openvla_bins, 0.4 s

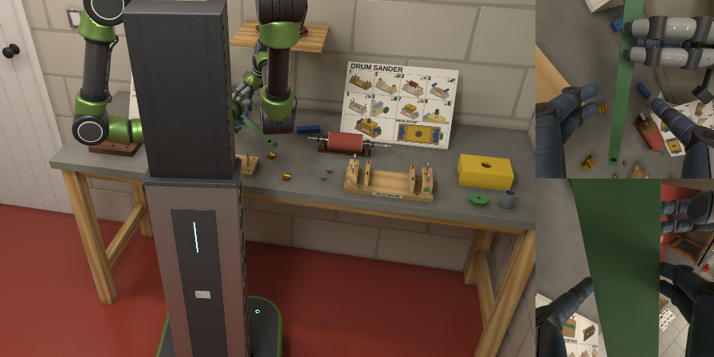R -115 -260 1887, -57 81 12, -25 -3 -97, 68, tips 0 -42 145, 12 44 147, -12 44 146. L -87 -215 1816, 26 3 97, 61 -78 -14, 60, tips 0 39 145, 12 -38 147, -12 -38 146. Base. Camera 1102, -1 -81 -59

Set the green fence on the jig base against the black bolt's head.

128 128 128 128 128 128 109 128 128 128 128 128 128 128 128 128 131 129 143 129 129 132 121 128 128 128 128 128 128 128 128 128 128 128 128
